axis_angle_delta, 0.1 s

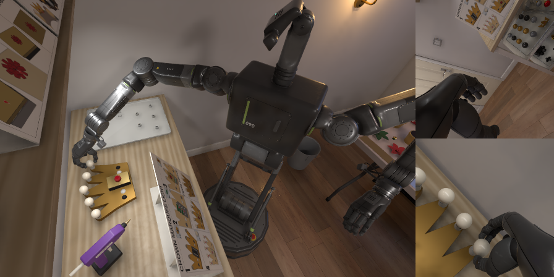R 431 -633 60, 0 0 -100, 91 -40 0, 30, tips 15 23 124, 24 68 126, 6 68 125, -10 40 66, -22 39 59. L 113 434 162, 36 27 -89, -77 63 -11, 60, tips 15 -9 124, 21 -84 125, 4 -84 125, -12 -85 122, -27 -84 111. Base. Camera 632 90 896, -58 -31 -75, -53 85 5

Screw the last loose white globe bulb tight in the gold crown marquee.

right position: -0.1 0.0 -0.1; rotation: 0.00 0.00 -1.00 12.0; gripper: 1.3; thumb: 0.1 1.8 -0.5; index: -0.1 -0.8 -0.2; middle: 0.0 -0.7 -0.3; ring: 0.0 0.0 -0.3; little: 0.1 0.0 -0.3
left position: 0.0 0.0 0.0; rotation: -0.93 0.36 -0.06 0.1; thumb: 0.0 0.0 0.0; index: 0.0 0.0 0.0; middle: 0.0 0.0 0.0; ring: 0.0 -0.1 0.0; little: -0.1 -0.3 -0.2
base: 0.0 0.0 0.0
